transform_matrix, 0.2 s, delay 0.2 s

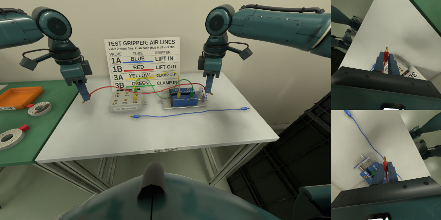R 482 -197 166, -4 -9 -100, -93 37 0, 14. L 472 249 165, -4 7 -100, 90 43 -1, 14. Base. Head -4 45. Camera 110 -6 435, 70 -5 -71, -8 -100 0
right matrix: -0.369 -0.929 -0.037 0.482 -0.924 0.371 -0.089 -0.197 0.096 0.002 -0.995 0.166; gripper: 0.014
left matrix: -0.431 0.901 -0.039 0.472 0.899 0.433 0.067 0.249 0.077 -0.006 -0.997 0.165; gripper: 0.014
base: 0.000 0.000 0.000
head: -0.075 0.789

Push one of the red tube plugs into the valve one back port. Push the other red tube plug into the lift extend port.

right matrix: -0.306 -0.951 0.050 0.541 -0.929 0.310 0.201 -0.166 -0.207 0.015 -0.978 0.172; gripper: 0.000
left matrix: -0.392 0.917 0.078 0.532 0.893 0.400 -0.208 0.233 -0.221 -0.012 -0.975 0.171; gripper: 0.000
